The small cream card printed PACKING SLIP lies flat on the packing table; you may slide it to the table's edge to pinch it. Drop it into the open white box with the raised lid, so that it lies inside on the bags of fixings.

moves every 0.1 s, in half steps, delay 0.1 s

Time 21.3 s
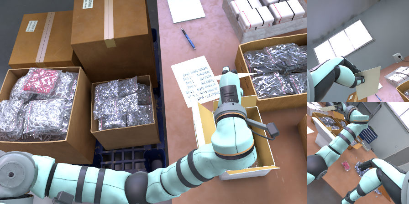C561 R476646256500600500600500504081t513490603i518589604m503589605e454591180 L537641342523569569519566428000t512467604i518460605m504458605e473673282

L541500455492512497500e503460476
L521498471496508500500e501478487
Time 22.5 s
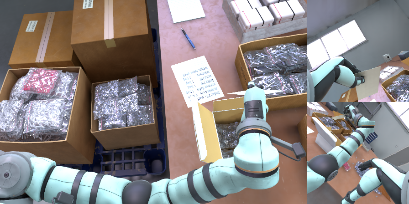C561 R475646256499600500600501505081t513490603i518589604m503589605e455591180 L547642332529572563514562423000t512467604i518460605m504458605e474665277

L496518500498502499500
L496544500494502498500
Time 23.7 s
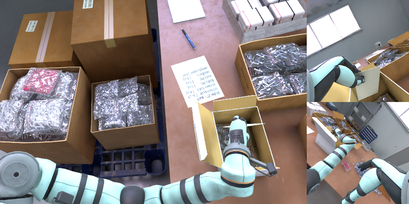C561 R475646256499600500600501505081t513490603i518589604m503589605e455591180 L547690331532581550514548413000t513467604i518459605m504459605e465690279

L497544505
L496532502
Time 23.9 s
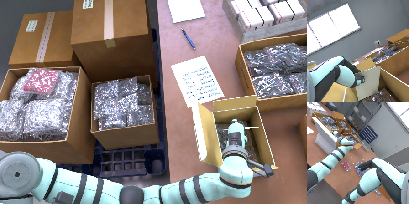C561 R475646256500600500600500505081t513490603i518589604m503589605e455591180 L546696331532581549514547413000t513467604i518459605m504459605e464693279

L497516501
hold
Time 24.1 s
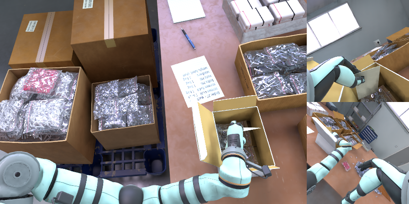C561 R475646256500600500600500505081t513490603i518589604m503589605e455591180 L546700332532581549514547413000t513467604i518459605m504459605e463694280

hold
hold
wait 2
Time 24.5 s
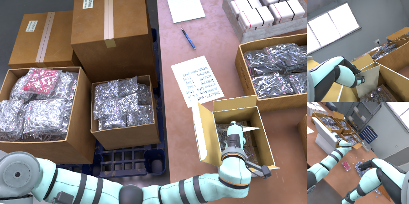C561 R475646256499600500600501505081t513490603i518589604m503589605e455591180 L546700332532581549514547413000t513467604i518460605m504459605e463694280

L498494499
hold
hold
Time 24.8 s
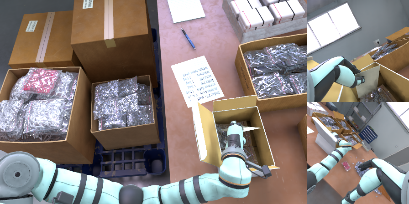C561 R475646256499600500600501505081t513490603i518589604m503589605e455591180 L547700332532581549514547413000t513467604i518459605m504459605e463694280

hold
Lt501493498i499504499m500502499
Lt500499500i500499500m500501500
Lt500501500m500499500
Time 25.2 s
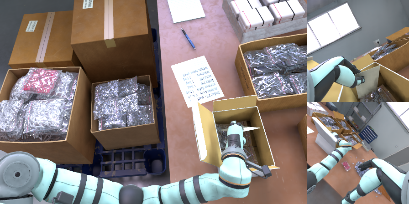C561 R475646256500600500600500505081t513490603i518589604m503589605e455591180 L547700332532581549514547413000t513467604i518459605m504458605e463694280

Lt500501500i500498501m500498500
Lt500501500i500497501m500497500
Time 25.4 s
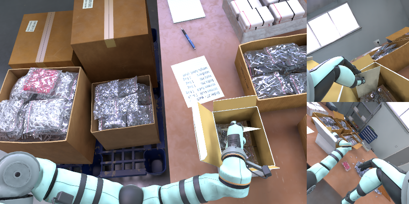C561 R475646256500600500600500505081t513490603i518589604m503589605e455591180 L547700332532581549514547413000t513469605i518460605m504458605e463694280

Lt501502500i500494502m500497500
Lt500508500i500486501m500491500
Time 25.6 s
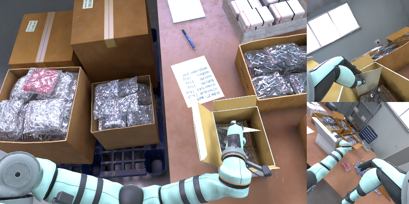C561 R475646256500600500600501505081t513490603i518589604m503589605e455591180 L547700332532581549514547413000t513470605i518459605m504456605e463694280

Lt500513500i500484501m500486500
Lt500517500i500483500m500482500
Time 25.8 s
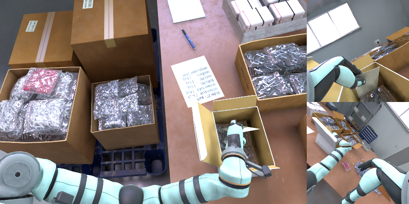C561 R475646256500600500600500504081t513490603i518589604m503589605e455591180 L547700332532581549514547413006t513472605i518454607m504453605e463694280

Lt500518500i500482499m500481500
Lt500518500i500481499m500482500
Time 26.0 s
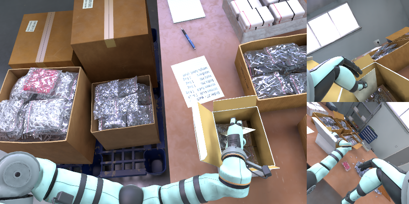C561 R475646256500600500600500505081t513490603i518589604m503589605e455591180 L547700332532581549514547413027t513482605i518443607m504442605e463694280

Lt500517500i500482499m500483500
Lt500510499
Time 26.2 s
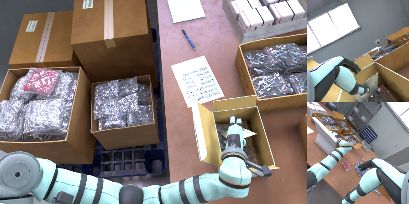C561 R475646256500600500600500505081t513490603i518589604m503589605e455591180 L547700332532581549514547413050t513493605i518431606m504430605e463694280

Lt500503499
hold
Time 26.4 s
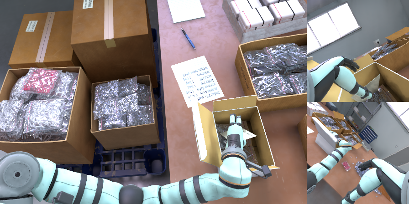C561 R475646256500600500600500505081t513490603i518589604m503589605e455591180 L547700332532581549514547413068t513502605i518421606m504421606e463694280

L497496498
L498496496
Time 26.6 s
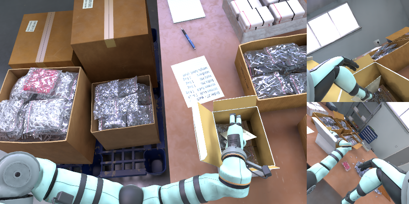C561 R475646256500600500600500505081t513490603i518589604m503589605e455591180 L547700332532581549514547413069t513502605i518420605m504419605e463694280

L498494496
L498494496
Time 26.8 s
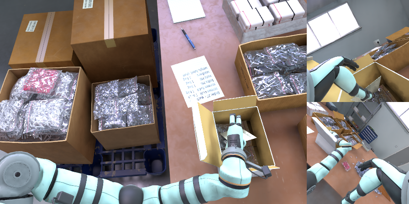C561 R475646256500600500600500505081t513490603i518589604m503589605e455591180 L547700331532581549514547413069t513502604i518419605m504419605e463694280

L498496496
L497484493e505496510
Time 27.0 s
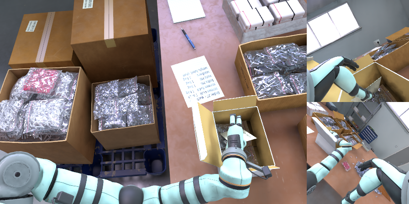C561 R475646256500600500600500504081t513490603i518589604m503589605e455591180 L547700331532581549514547413070t513502604i518419605m504419605e463694279

L498460492e510490511
L498436489e514476500
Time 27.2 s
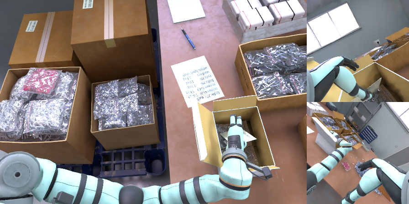C561 R475646256499600500600501505081t513490603i518589604m503589605e455591180 L547698331532581549514547413070t513502604i518419605m504419605e463694280

L499416483498500499500
L501404469494500498500
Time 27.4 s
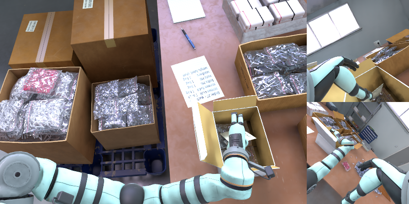C561 R475646256499600500600501505081t513490603i518589604m503589605e455592180 L547692330532581549514547413070t513502604i518419605m504419605e464692280

L500406455491500499500e525442483
L501414446488500500500e522440483
